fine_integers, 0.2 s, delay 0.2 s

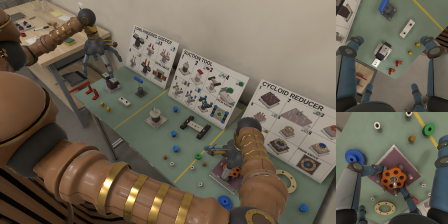R 624 -415 63, 0 1 -100, 99 17 0, 80, tips 0 -49 178, 144 0 160, 0 50 178, -143 0 160. L 449 446 214, 0 0 -100, 0 -100 0, 195, tips 0 110 179, 110 0 179, 0 -110 179, -110 0 179. Base. Camera 184 -621 900, 37 57 -73, 81 -59 -6
62376,-41467,6333,-20193,-24029,-116,7954,0,-4945,17804,14356,-6,15961,-42,4969,17808,-14306,23,15995,44941,44620,21404,-31393,-6,22,19540,0,10975,17883,10983,0,17879,-1,-10981,17880,-10981,0,17880,0,0,0

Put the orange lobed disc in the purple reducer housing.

62374,-41473,7135,-20196,-24031,-119,9123,0,-5452,17913,14560,-7,15782,-30,5539,17968,-14646,23,15782,44895,44627,21418,-31404,-7,18,19540,0,10977,17882,10983,0,17879,-1,-10981,17880,-10981,0,17880,-9,15,2
